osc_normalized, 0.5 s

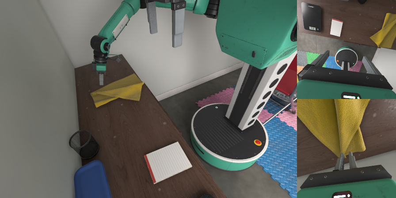R 816 -303 898, 32 2 -95, 13 99 6, 15. L 612 96 1214, 1 1 -100, 0 -100 -1, 110. Camera 782 422 1342, -22 -70 -68, -91 40 -12

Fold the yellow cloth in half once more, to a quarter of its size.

[-0.629, 0.536, -0.049, 0.087, 0.277, -0.604, 0.72, 0.002, -0.006, -0.002, 0.000, 0.000, -0.001, -1.00]
